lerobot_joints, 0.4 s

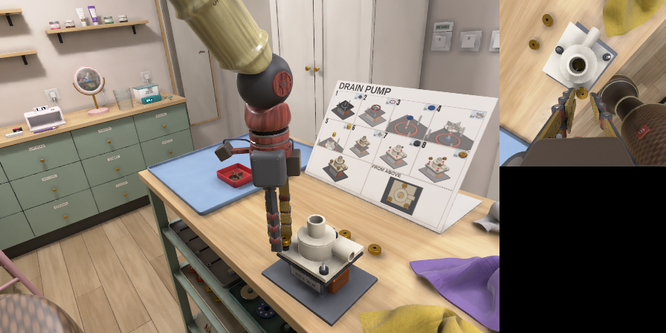R joints 2 8 35 102 1 35 48, 525 -18 101, 1 0 -100, -78 -63 -1, 31. Torso joints 255. Camera 209 -385 466, 54 73 -42, 77 -63 -11
{"j1.pos": 2.3, "j2.pos": 8.3, "j3.pos": 34.5, "j4.pos": 101.7, "j5.pos": 0.5, "j6.pos": 35.0, "j7.pos": 48.4, "grip.pos": 24, "t1.pos": 255.0}

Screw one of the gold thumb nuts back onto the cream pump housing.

{"j1.pos": 3.2, "j2.pos": 7.7, "j3.pos": 34.8, "j4.pos": 102.1, "j5.pos": 0.4, "j6.pos": 34.6, "j7.pos": -8.9, "grip.pos": 24, "t1.pos": 255.0}
